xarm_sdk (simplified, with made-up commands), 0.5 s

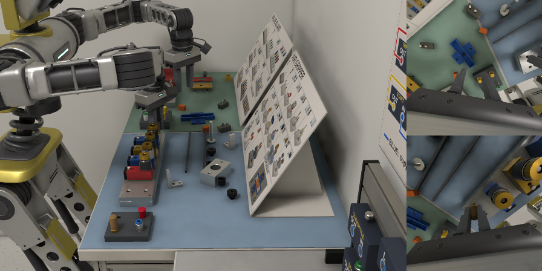R 327 75 64, 0 0 -100, -52 -85 0, 15. L 390 240 127, 0 1 -100, -64 -77 0, 37. Base. Camera 583 -1149 676, -9 88 -46, 100 8 -3
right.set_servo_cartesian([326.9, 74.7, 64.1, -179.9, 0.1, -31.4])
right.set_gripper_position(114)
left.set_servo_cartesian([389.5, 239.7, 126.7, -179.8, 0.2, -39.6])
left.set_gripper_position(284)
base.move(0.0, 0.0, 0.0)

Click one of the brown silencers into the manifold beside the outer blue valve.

right.set_servo_cartesian([326.5, 75.3, 55.2, -179.9, 0.1, -31.3])
right.set_gripper_position(3)
left.set_servo_cartesian([389.3, 239.8, 126.6, -179.8, 0.2, -39.6])
base.move(-0.1, 0.0, 0.0)
